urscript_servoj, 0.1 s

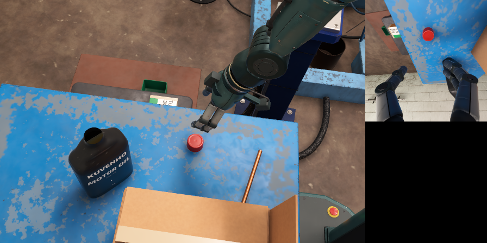R joints 15 -12 27 136 7 -7 -96, 521 -58 155, 39 -4 -92, 7 100 -1, 68, tips 0 -44 123, 10 39 123, -10 39 123. Torso joints 931. Camera 533 368 842, 3 -49 -87, -99 -13 4
servoj([0.2661, -0.2083, 0.4786, 2.3710, 0.1200, -0.1141, -1.6780])
rq_move(91)
set_thumb([0.000, -0.044, 0.123])
set_index([0.010, 0.039, 0.123])
set_middle([-0.010, 0.039, 0.123])
set_torso([0.931])

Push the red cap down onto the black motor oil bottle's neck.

servoj([0.2989, -0.3028, 0.6945, 2.4425, 0.1093, -0.5378, -1.5758])
rq_move(104)
set_thumb([0.000, -0.039, 0.122])
set_index([0.010, 0.036, 0.123])
set_middle([-0.010, 0.036, 0.123])
